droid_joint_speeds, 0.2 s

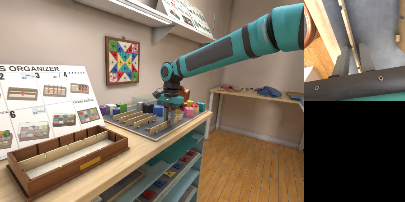R joints 39 -5 113 0 71 73, 478 -334 883, 0 0 -100, 93 -37 0, 20. Camera 365 355 1136, 27 -94 -22, -96 -28 4

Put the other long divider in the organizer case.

[-0.01, 0.00, 0.02, 0.00, -0.01, 0.01, 0.87]
